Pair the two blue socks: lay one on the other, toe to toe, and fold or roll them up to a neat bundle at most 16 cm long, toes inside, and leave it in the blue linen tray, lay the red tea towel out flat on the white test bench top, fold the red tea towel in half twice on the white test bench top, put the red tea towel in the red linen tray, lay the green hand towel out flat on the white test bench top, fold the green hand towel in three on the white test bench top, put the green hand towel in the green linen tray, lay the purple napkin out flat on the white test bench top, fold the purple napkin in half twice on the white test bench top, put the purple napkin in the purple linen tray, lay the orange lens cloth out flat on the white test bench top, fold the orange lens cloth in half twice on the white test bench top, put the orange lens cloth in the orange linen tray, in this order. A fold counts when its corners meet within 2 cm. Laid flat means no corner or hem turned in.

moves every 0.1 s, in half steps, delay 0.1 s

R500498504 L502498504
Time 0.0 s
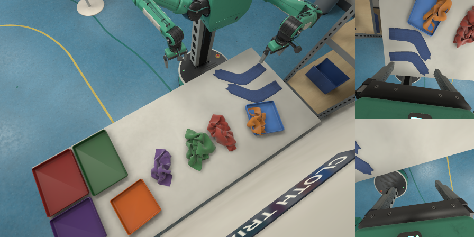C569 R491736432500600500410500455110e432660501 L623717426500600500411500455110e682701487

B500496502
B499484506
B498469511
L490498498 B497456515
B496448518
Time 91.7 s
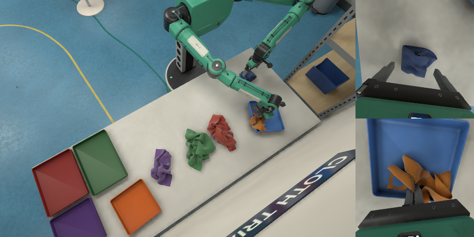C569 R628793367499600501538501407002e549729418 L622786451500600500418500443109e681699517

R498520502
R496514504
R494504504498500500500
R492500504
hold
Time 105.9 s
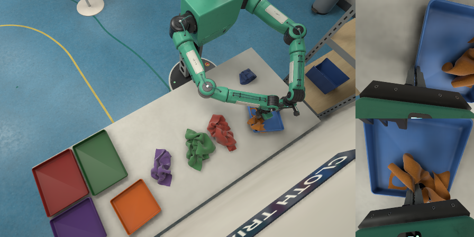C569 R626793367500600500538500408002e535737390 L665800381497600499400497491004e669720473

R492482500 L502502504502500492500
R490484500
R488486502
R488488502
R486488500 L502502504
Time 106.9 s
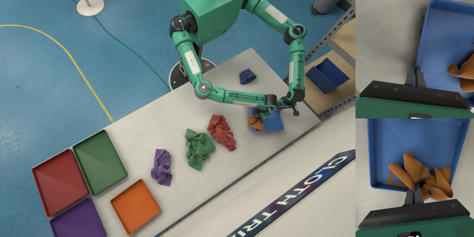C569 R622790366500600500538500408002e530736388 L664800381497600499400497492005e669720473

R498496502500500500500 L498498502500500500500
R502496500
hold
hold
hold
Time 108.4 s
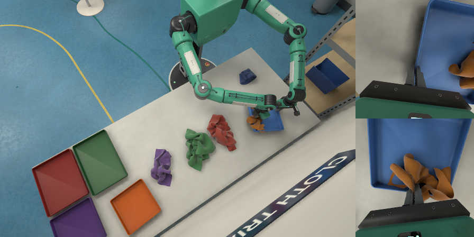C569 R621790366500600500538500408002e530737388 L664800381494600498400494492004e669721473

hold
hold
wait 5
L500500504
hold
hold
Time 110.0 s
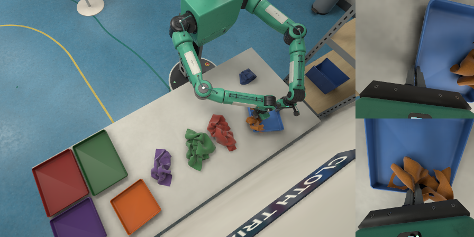C569 R622793366500600500538500408002e531738389 L664800381496600499400496492004e669721473

R498506502
hold
hold
hold
hold
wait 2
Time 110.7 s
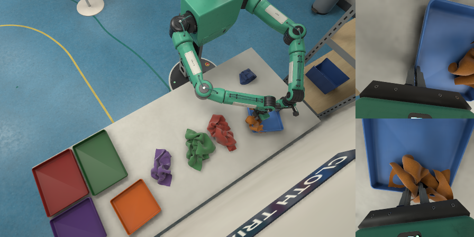C569 R622794366499600500538501408020e531739389 L664800381498600499400498492004e668720472

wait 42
R498498502500500500520
R498496502
R498494502
hold
hold
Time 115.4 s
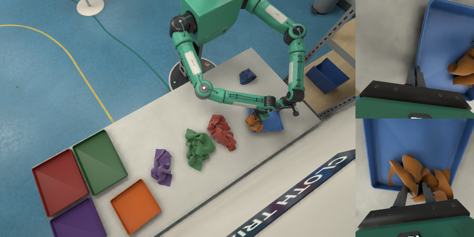C569 R622794366499600500538501408040e531738389 L664800381498600499400498492004e668720472

hold
hold
hold
R500496502
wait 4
R498480502498500498507
R496460500498502498518
R488446496500506498500
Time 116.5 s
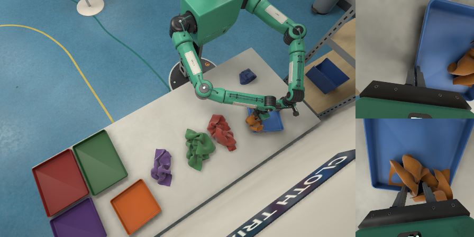C569 R622791366500600500538500408057e531737388 L664800381498600499400498492004e668720472

R480448492502510494504
R466464484504518490500
R454484478504524486505
R448494476504528484500e432512484
R450494476504528484500e434510486
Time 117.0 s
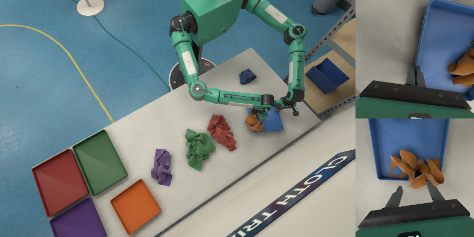C569 R615783363507600501526499403067e521736385 L664800381498600499400498492004e668720472

R458494480502522488500
R470496486502516492500
R486496494
R494498500500502498506
R500498504500500500500
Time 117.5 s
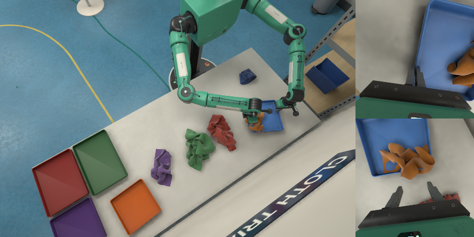C569 R606782357517599501509500400067e508738382 L664800381498600499400498492004e668720472

hold
R500498504500500500497
hold
hold
hold
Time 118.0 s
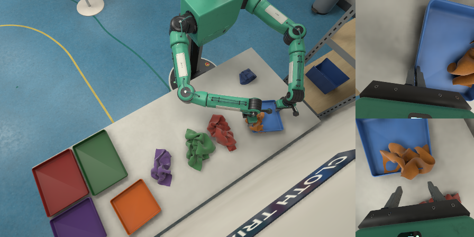C569 R606782358517599501508500400070e507738382 L664800381498600499400498492004e668720472

R502504504
R504512508
R508522512500500500505
R510528514500500500504
R508532514
R508534512
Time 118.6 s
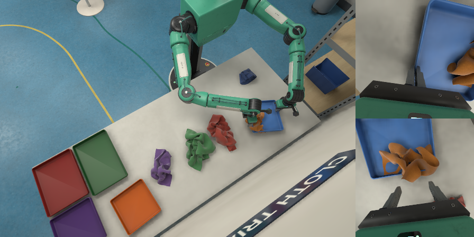C569 R608787360517599501508500400074e509741383 L664800381498600499400498492004e668720472

R506534508
R506534504
R504536502
R504536502
R502528502
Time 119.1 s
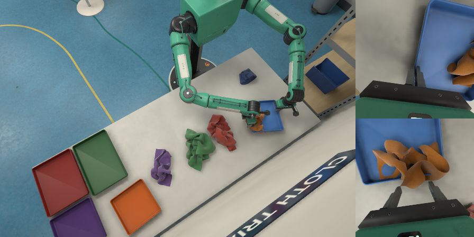C569 R610797361517599501508500400074e510745385 L664800381498600499400498492004e668720472

R502518502
R500508502
hold
hold
R498498502500500500487
hold
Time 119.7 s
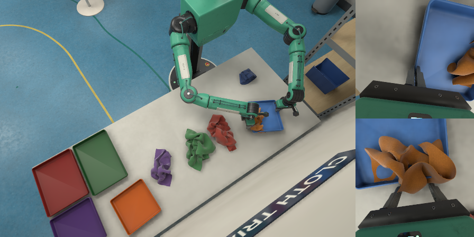C569 R610802361517599502508500400074e511748386 L664800381498600499400498492004e668720472

hold
hold
hold
hold
R498496502500500500488
hold
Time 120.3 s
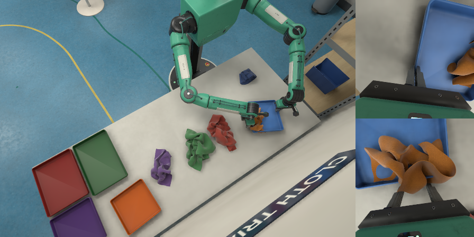C569 R610802361517599502508500400051e511748386 L664800381498600499400498492004e668720472

hold
R498498502498500500488
hold
hold
R498498502
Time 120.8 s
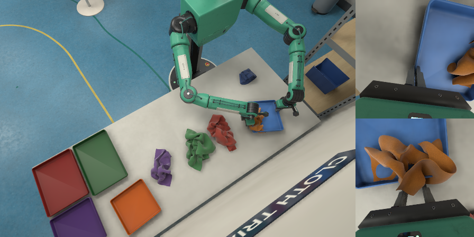C569 R610801361517599501508499400037e511748386 L664800381498600499400498492004e668720472

R498498502500500500490
R498498502500500500490
R498498502500500500497
hold
hold
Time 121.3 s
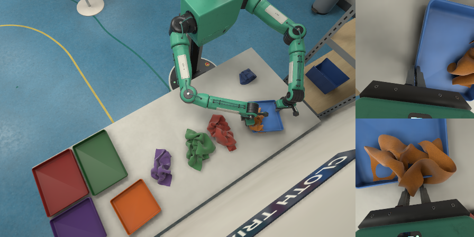C569 R610802361517599501508500400024e510748386 L664800381498600499400498492004e668720472

hold
R498498502500500500490
R498498502500500500490
R498498502500500500497
hold
hold
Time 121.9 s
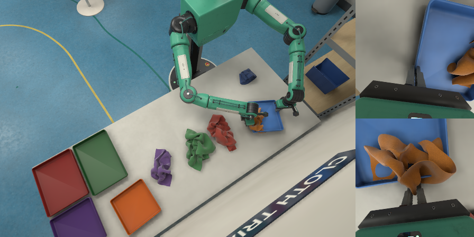C569 R610802361516599501508500400012e510748386 L664800381498600499400498492004e668720472

hold
R498496502500500500494
R498496502500500500494
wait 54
R500498502500500500506
hold
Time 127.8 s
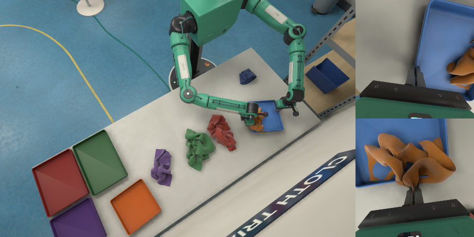C569 R609802361516599501508500400002e510748386 L664800381498600499400498492004e668720472

hold
hold
R498498502500500500495
hold
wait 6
R496496502
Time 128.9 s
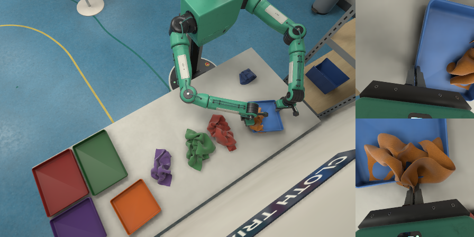C569 R609802361516599502508500400002e510748386 L664800381498600499400498492004e668720472

R492496502
R490494502
R488494502
R488496502
R488496502
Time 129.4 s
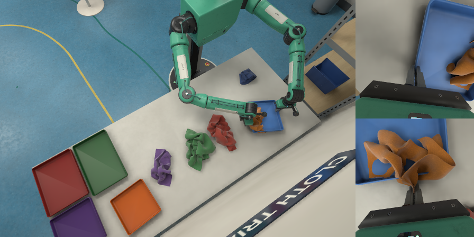C569 R607801361516599502508500400002e508748385 L664800381497600499400497492004e668720472

R488494500
R486494500
R486496500
R488496500
R486496500e494494498
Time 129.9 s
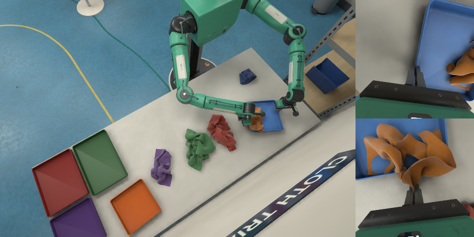C569 R604801361517599502508500400002e505748385 L664800381497600499400497492004e668721472

R486496500
R484496498
R482496498
R482496498
R500500502500500500500 L500498504
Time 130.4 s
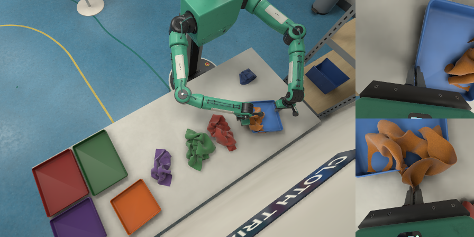C569 R602800361518598502509500400002e502747385 L663800381496600499400496492004e668721472

R504502500498500502500
hold
hold
hold
hold
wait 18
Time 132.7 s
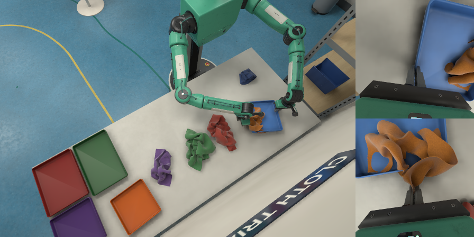C569 R603800361517598501509500400002e503747385 L663800381497600499400497492004e668721472

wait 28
R496496500
R496492500
R496490500
R496488502
R496486502
R496484502
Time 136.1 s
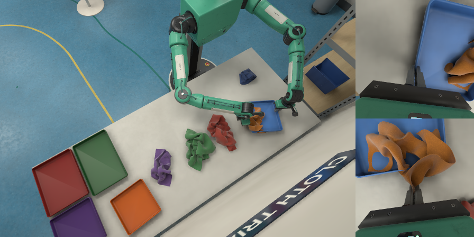C569 R603799360517598501509500400002e503747384 L663800381497600499400497492004e668721472

R496486500
R496486500
R494484500
R494484500
R492486500
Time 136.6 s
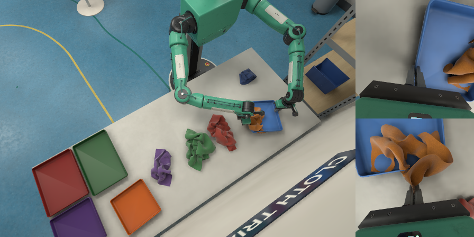C569 R602796361518598502509500400002e502745384 L662800381496600499400496492004e668721472

R490486498
R488484498
R486484498
R486484498
R484486496
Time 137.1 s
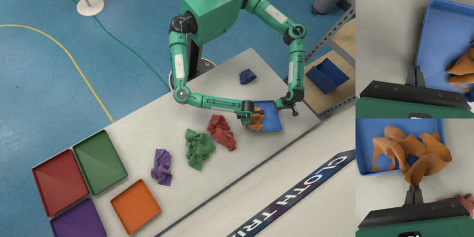C569 R601793361518598502509500400002e501744384 L662800380494600498400494493004e669721473

R484486496
R500498502500500500500 L500498504500500500500
R502500500500502502500
hold
hold
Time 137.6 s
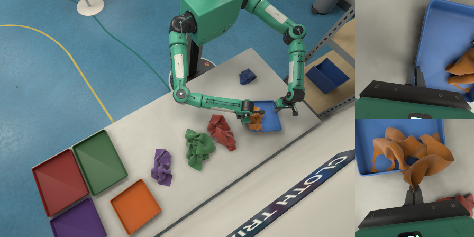C569 R601793361518598502509500400002e501745384 L661800380493600498401492493004e669721473

hold
hold
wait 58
R498496498498500502500
R502492498
R506490500
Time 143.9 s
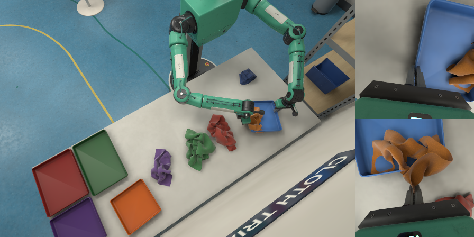C569 R601793360517599501509500400002e502744384 L661799380493600497401492493004e669721473

R506488502
R508488502
R508488502
R508486502
R506486502
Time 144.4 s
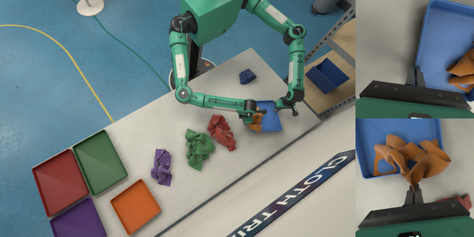C569 R604791361517599501509500400002e504743384 L661800380493600498401493493004e669721473

R506486502
R506488502
R504486502
R502484502 L500498502
R502482502
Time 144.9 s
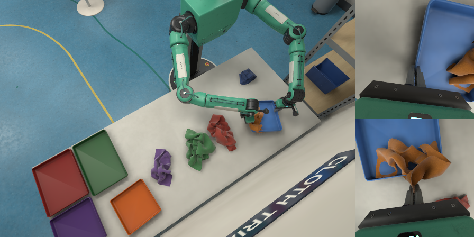C569 R605789361516599501509500400002e506742383 L661799380492600497401491493004e669721473

R500482502
R500482502
R500482502
R500482502
R498482502
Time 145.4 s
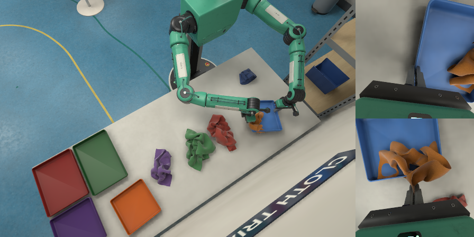C569 R606786361517599501509500400002e507741383 L661799380490599496401490493004e669721473

R498480502
R498480500
R498480500
R500482502
R500482502
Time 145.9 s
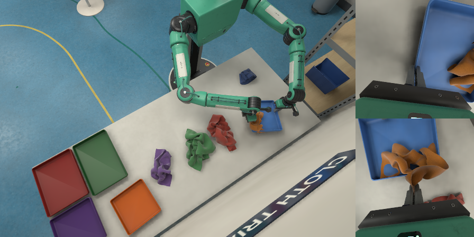C569 R606783361516599501509500400002e507740383 L661799380490599497401490493004e669721473

R500482502
R500482502
R500482502
R500482502
R498486502
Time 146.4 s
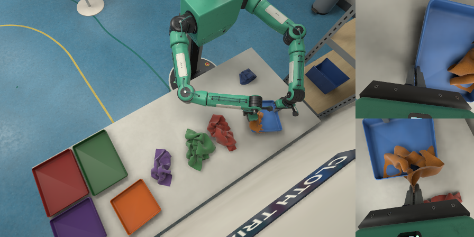C569 R606780361516599501509500400002e507738383 L661799380491600497401491493004e669721473

R498490502
hold
hold
hold
hold
hold
